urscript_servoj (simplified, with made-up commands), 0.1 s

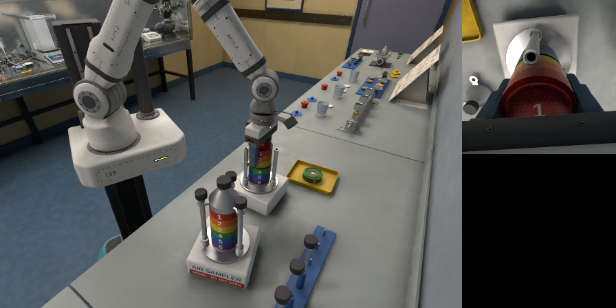R joints -50 29 114 0 36 25, 369 365 157, 0 0 -100, 42 -91 0, 70. Torso joints 556. Base. Camera 895 -47 613, -72 42 -56, 51 86 0
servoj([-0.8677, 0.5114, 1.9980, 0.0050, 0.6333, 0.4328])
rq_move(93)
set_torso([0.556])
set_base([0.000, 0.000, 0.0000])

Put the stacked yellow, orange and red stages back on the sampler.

servoj([-0.8673, 0.5230, 1.9993, 0.0051, 0.6193, 0.4321])
rq_move(112)
